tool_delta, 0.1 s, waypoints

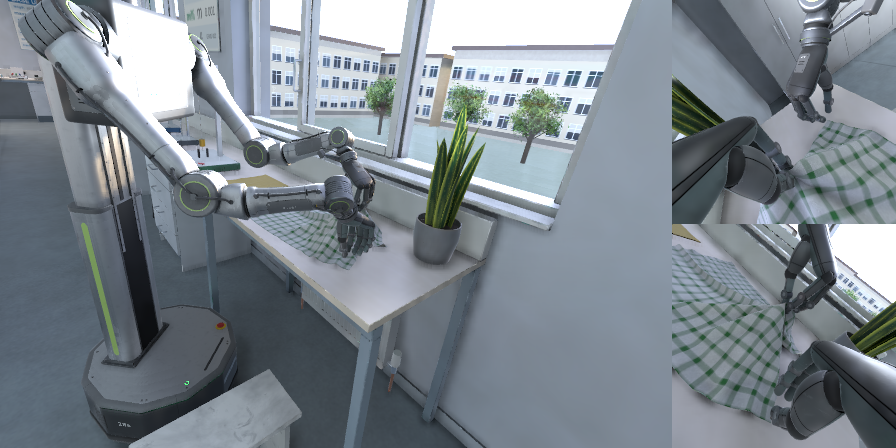R 79 470 863, 2 100 4, 54 -4 84, 15, tips 18 37 148, 25 68 149, 5 70 149, -15 67 145, -33 72 130. L 96 402 1038, 1 100 -1, -64 1 77, 0, tips 18 -48 148, 26 -61 150, 3 -56 149, -14 -57 145, -33 -60 130. Camera 1380, 4 41 91, 100 -9 0

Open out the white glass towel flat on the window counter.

R511503527500500500487t499507500i500493500m500492500r500495499l500492500 L501500500500500499500t506460479i497524489m503510494r500500500l500500500
